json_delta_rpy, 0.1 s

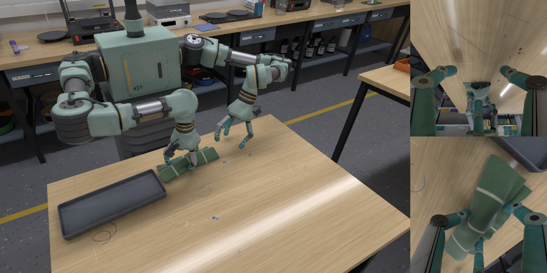R 412 13 17, -2 0 -100, -100 -9 2, 74, tips 0 -25 148, 47 28 147, -47 28 147. L 392 191 44, 4 -42 -91, 83 52 -20, 89, tips 0 53 146, 46 -26 147, -45 -26 146. Base. Camera 1013 -231 628, -70 37 -61, 47 88 0

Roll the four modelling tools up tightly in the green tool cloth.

{"right": {"position": {"x": 0.9, "y": -0.5, "z": 2.0}, "grip": 0.50}}
